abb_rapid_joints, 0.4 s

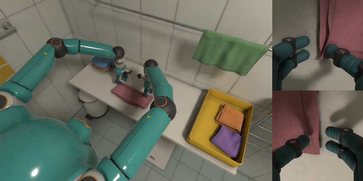R joints 103 30 -93 56 -76 75 -138, 595 -63 889, 1 1 -100, 100 6 1, 22, tips 0 -20 145, 12 19 147, -12 19 146. L joints 107 41 -104 69 -70 68 -132, 583 138 890, 1 0 -100, -100 -6 -1, 23, tips 0 20 146, 12 -19 147, -12 -19 147. Torso joints 464. Base. Camera 94 -349 1667, 48 37 -79, 58 -81 -2
T_ROB_R: MoveAbsJ [103.3,29.9,-92.7,56.3,-76.1,75.2,-137.6], vmax, fine, tool0;
T_ROB_R: g_MoveTo 22.1;
T_ROB_R: Set_thumb [0.0,-20.2,145.3];
T_ROB_R: Set_index [11.5,19.2,146.7];
T_ROB_R: Set_middle [-11.5,19.0,146.5];
T_ROB_L: MoveAbsJ [107.3,41.5,-103.6,68.7,-70.2,68.4,-132.5], vmax, fine, tool0;
T_ROB_L: g_MoveTo 22.6;
T_ROB_L: Set_thumb [0.0,20.5,145.7];
T_ROB_L: Set_index [11.5,-19.4,146.7];
T_ROB_L: Set_middle [-11.5,-19.1,146.7];
Set_torso [464.0];
Set_base [0.0,0.0,0.0];

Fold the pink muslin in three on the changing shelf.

T_ROB_R: MoveAbsJ [103.3,29.1,-92.7,54.1,-77.3,73.6,-138.6], vmax, fine, tool0;
T_ROB_R: g_MoveTo 22.6;
T_ROB_R: Set_index [11.5,18.8,146.7];
T_ROB_R: Set_middle [-11.5,18.7,146.4];
T_ROB_L: MoveAbsJ [107.1,41.1,-103.5,67.3,-71.4,67.0,-132.8], vmax, fine, tool0;
T_ROB_L: g_MoveTo 22.8;
T_ROB_L: Set_thumb [0.0,20.1,145.7];
T_ROB_L: Set_index [11.5,-19.5,146.6];
T_ROB_L: Set_middle [-11.5,-19.3,146.7];
